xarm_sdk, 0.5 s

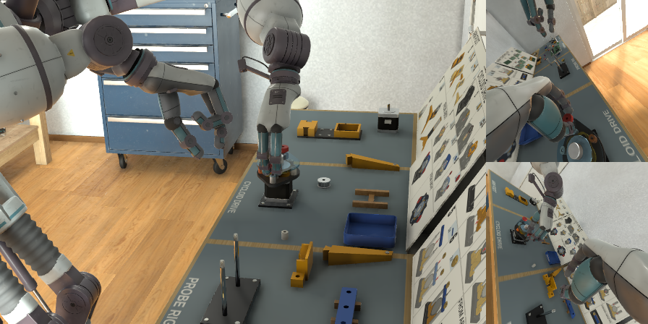R 618 -333 254, 32 -7 -95, 73 65 20, 10, tips 21 36 153, 24 79 155, 9 55 93. L 682 -65 111, 0 1 -100, -7 100 1, 16, tips 22 -39 152, 33 -76 154, 8 -75 154. Base. Camera 950 -1467 691, -21 90 -37, 98 22 -4
right.set_servo_cartesian([618.3, -333.2, 254.5, 168.3, 15.0, 128.8])
right.set_gripper_position(75)
right.move_thumb(21.3, 36.2, 153.2)
right.move_index(23.6, 79.4, 154.7)
right.move_middle(8.6, 54.6, 93.3)
left.set_servo_cartesian([681.6, -65.2, 111.3, 179.4, -0.2, -176.1])
left.set_gripper_position(115)
left.move_thumb(21.6, -38.9, 152.5)
left.move_index(33.1, -75.7, 153.8)
left.move_middle(8.3, -75.1, 154.2)
base.move(0.0, 0.0, 0.0)

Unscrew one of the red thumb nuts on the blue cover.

right.set_servo_cartesian([618.2, -333.1, 254.2, 168.3, 15.0, 128.8])
right.move_thumb(21.5, 36.2, 153.5)
right.move_index(23.6, 79.8, 154.8)
right.move_middle(8.6, 54.6, 93.0)
left.set_servo_cartesian([680.3, -65.2, 111.4, 179.9, 0.0, -159.8])
left.set_gripper_position(11)
left.move_thumb(21.6, -51.9, 148.5)
left.move_index(32.1, -69.5, 152.0)
left.move_middle(8.1, -67.6, 151.4)
